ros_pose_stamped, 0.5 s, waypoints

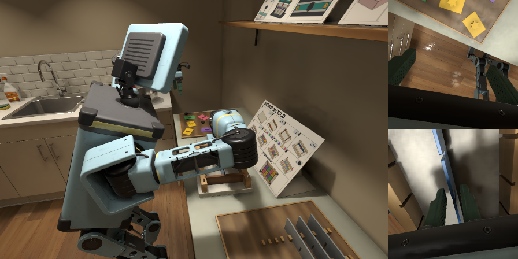R 460 -27 77, -1 -1 -100, 97 -24 0, 22. L 397 447 281, 0 0 -100, 0 -100 0, 110. Base. Camera 117 -729 674, 26 83 -49, 94 -33 -4
right_pose: {position: {x: 0.4604, y: -0.0265, z: 0.0767}, orientation: {x: 0.787, y: 0.617, z: -0.005, w: 0.002}}
right_gripper: {position: 0.0222}
left_pose: {position: {x: 0.3966, y: 0.4468, z: 0.2805}, orientation: {x: -1.000, y: 0.000, z: 0.000, w: 0.000}}
left_gripper: {position: 0.1100}
base: {forward: 0.0000, left: 0.0000, turn_left: 0.000}

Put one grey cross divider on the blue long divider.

right_pose: {position: {x: 0.4679, y: -0.0741, z: 0.1287}, orientation: {x: 0.789, y: 0.614, z: 0.000, w: -0.001}}
left_pose: {position: {x: 0.3966, y: 0.4468, z: 0.2806}, orientation: {x: -1.000, y: 0.000, z: 0.000, w: 0.000}}
base: {forward: -0.0008, left: 0.0000, turn_left: 0.000}
